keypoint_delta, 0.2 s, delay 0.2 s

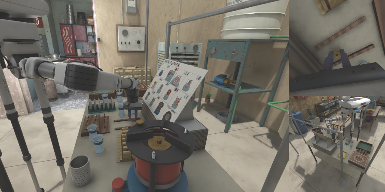R -63 440 773, -1 100 -1, -100 -1 5, 24. Base. Camera 471, 1 35 94, 100 -2 0

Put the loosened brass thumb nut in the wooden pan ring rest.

R499519500521500500485501502 B500500500
